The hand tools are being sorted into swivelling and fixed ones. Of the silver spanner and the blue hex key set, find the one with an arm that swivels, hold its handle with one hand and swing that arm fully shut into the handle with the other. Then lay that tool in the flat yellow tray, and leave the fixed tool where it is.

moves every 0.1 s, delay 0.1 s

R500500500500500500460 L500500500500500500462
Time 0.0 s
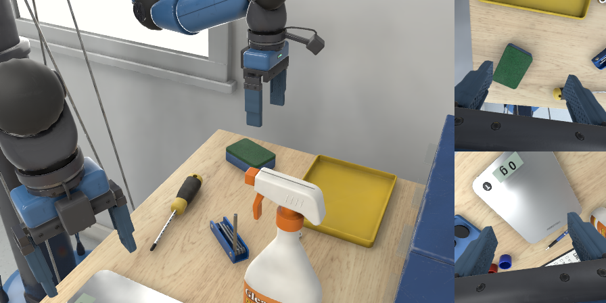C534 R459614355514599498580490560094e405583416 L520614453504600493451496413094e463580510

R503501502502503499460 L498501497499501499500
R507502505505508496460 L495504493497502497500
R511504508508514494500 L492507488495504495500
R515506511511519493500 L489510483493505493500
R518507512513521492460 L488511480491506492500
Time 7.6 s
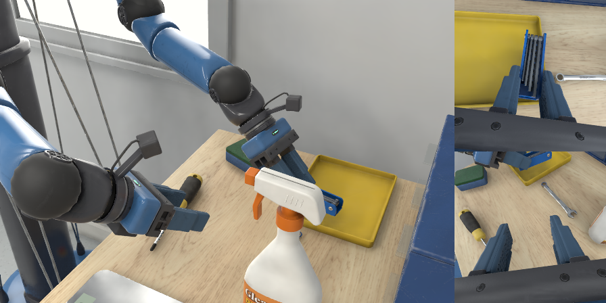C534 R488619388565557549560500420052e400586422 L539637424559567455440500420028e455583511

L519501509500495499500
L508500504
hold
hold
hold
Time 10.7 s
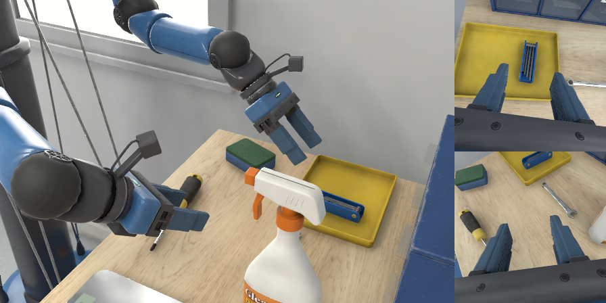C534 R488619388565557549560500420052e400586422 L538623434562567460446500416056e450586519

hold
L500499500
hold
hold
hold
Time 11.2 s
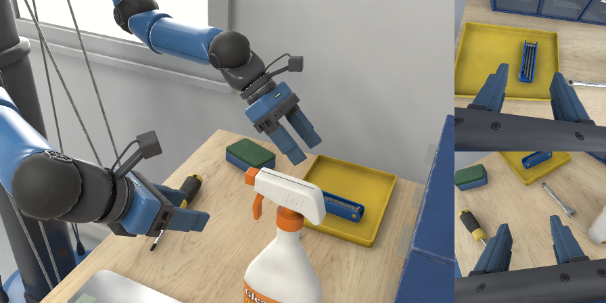C534 R488619387565557549560500420052e400586422 L539623434562567460446500416056e450586519

hold
hold
hold
hold
hold
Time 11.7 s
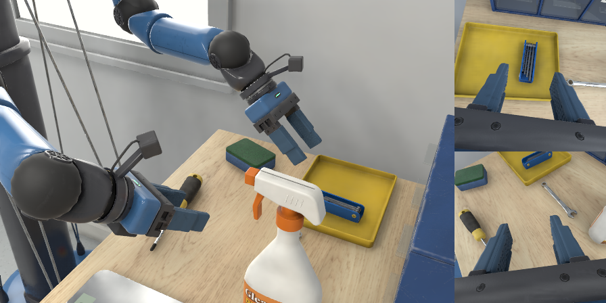C534 R488619387565557549560500420052e400586422 L539623434562567460446500416056e450586519

done
